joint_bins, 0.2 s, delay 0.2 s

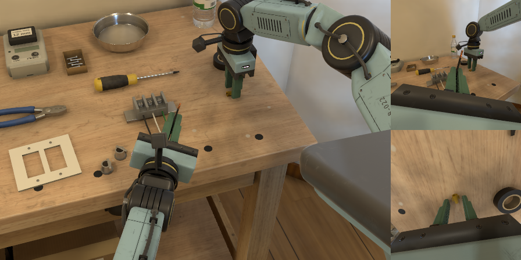R joints -63 131 21 47 137 -71 -66, 493 -598 22, 0 -1 -100, 72 -70 1, 30. L joints 87 -16 -107 55 89 16 173, 509 -336 129, 30 -95 1, -92 -30 -25, 3. Torso joints 210. Camera 166 287 813, 30 -64 -71, -89 -45 2

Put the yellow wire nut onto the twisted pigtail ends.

126 128 129 128 128 130 128 70 128 128 128 128 128 128 128 0 128
